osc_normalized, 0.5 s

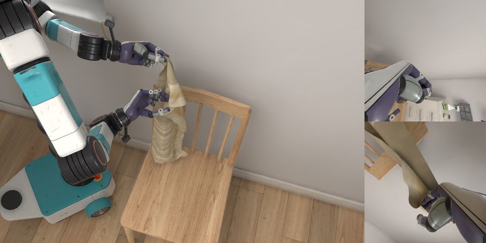R 349 -306 1042, 77 -58 25, 60 80 0, 24, tips 15 28 122, 23 67 123, 6 67 123, -9 32 78, -18 32 70. L 374 -241 1190, 52 -85 8, -73 -39 56, 0, tips 16 -40 123, 23 -52 120, 8 -49 124, -8 -28 64, -17 -31 56. Camera 41 -901 2142, 26 41 -88, 88 -48 3

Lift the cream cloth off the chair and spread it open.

[0.059, -0.032, 0.005, 0.000, 0.000, 0.000, 0.48, 0.000, 0.000, 0.000, 0.000, 0.000, 0.000, 0.000, 0.000, 0.000, 0.000, 0.000, 0.000, 0.000, 0.000, 0.000, 0.000, 0.000, 0.000, 0.000, 0.000, 0.000, 1.00, 0.000, 0.000, 0.000, 0.000, 0.000, 0.000, 0.000, 0.000, 0.000, 0.000, 0.000, 0.000, 0.000, 0.000, 0.000]
